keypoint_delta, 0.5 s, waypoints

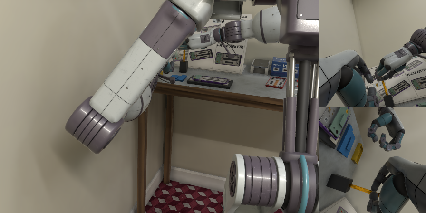R 124 314 1565, -49 34 80, -86 -3 -51, 0, tips 25 46 133, 28 67 135, 9 56 79. L 68 347 1432, 44 36 82, 4 91 -42, 3, tips 24 -41 133, 27 -75 135, 9 -54 93. Base. Camera 1254, 1 37 93, 100 -3 0

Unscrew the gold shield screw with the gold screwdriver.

R500507501t500504498i500495497m500499501 L501500500500504499499496503t500500500i499500500m500500500 B500500500
